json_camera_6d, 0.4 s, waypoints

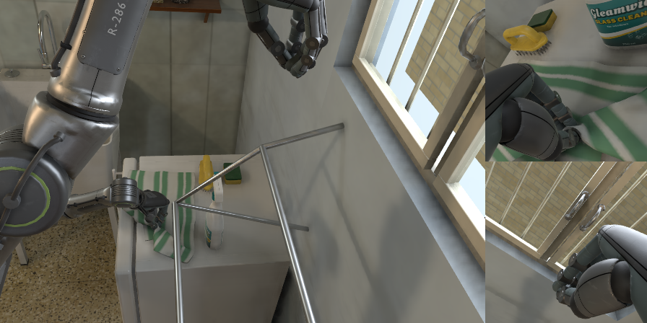R 60 -141 567, 17 70 69, 97 -22 -1, 0, tips 18 54 146, 27 61 150, 5 59 148, -15 61 145, -33 63 130. L -294 213 1442, -14 76 64, -59 46 -67, 0, tips 17 -46 148, 23 -64 150, 5 -64 149, -15 -58 145, -33 -60 130. Camera 1190, 11 -73 -67
{"right": {"position": [0.060, -0.141, 0.567], "rotation": [-0.149, -0.677, 0.721, 0.975, -0.224, -0.008], "gripper": 0.000, "thumb": [0.018, 0.054, 0.146], "index": [0.027, 0.061, 0.150], "middle": [0.005, 0.059, 0.148], "ring": [-0.015, 0.061, 0.145], "little": [-0.033, 0.063, 0.130]}, "left": {"position": [-0.294, 0.213, 1.442], "rotation": [0.799, 0.465, -0.381, -0.586, 0.459, -0.668], "gripper": 0.000, "thumb": [0.017, -0.046, 0.148], "index": [0.023, -0.064, 0.150], "middle": [0.005, -0.064, 0.149], "ring": [-0.015, -0.058, 0.145], "little": [-0.033, -0.060, 0.130]}}

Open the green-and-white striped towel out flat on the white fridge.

{"right": {"position": [0.060, -0.141, 0.567], "rotation": [-0.149, -0.677, 0.721, 0.975, -0.224, -0.008], "gripper": 0.001, "thumb": [0.021, 0.077, 0.135], "index": [0.023, 0.045, 0.142], "middle": [0.005, 0.053, 0.145], "ring": [-0.015, 0.061, 0.145], "little": [-0.033, 0.063, 0.130]}, "left": {"position": [-0.295, 0.215, 1.441], "rotation": [0.799, 0.466, -0.380, -0.585, 0.456, -0.670], "gripper": 0.000, "thumb": [0.022, -0.077, 0.134], "index": [0.023, -0.046, 0.142], "middle": [0.006, -0.055, 0.144], "ring": [-0.015, -0.057, 0.145], "little": [-0.033, -0.060, 0.130]}}
